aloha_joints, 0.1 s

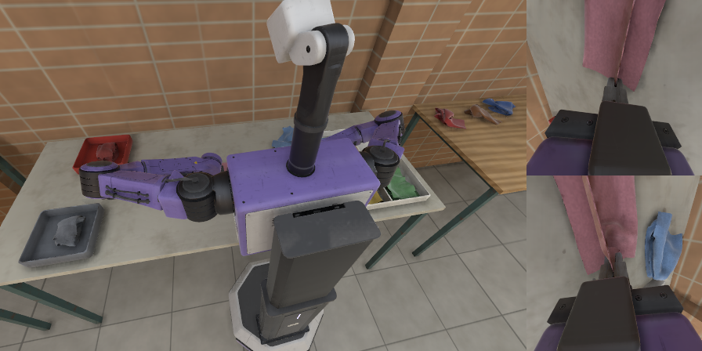R joints 82 48 63 132 -129 -90 40, 429 -139 831, 59 -2 -80, 80 -2 59, 6. L joints 85 68 62 136 -128 -74 16, 426 213 836, 52 -2 -86, -86 3 -52, 2. Torso joints 754. Base. Camera -306 190 1667, 63 -17 -76, -23 -97 3
[1.489, 1.181, 1.084, 2.365, -2.236, -1.289, 0.271, 0.02, 1.430, 0.836, 1.097, 2.301, -2.247, -1.569, 0.701, 0.07, 0.754, 0.000, 0.000, 0.000]

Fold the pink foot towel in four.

[1.444, 1.196, 1.057, 2.392, -2.366, -1.290, 0.336, 0.03, 1.392, 0.829, 1.065, 2.328, -2.347, -1.624, 0.784, 0.06, 0.754, 0.000, 0.000, 0.000]
